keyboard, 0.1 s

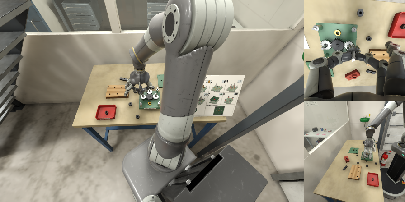R -78 631 526, -6 100 1, -100 -6 -4, 6, tips 0 -18 157, 30 94 177, 0 11 159, -30 96 176. Base. Head -36 55. Camera 795, 0 82 57, 100 0 0

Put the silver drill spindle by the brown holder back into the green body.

> d15 f11 s9 x6
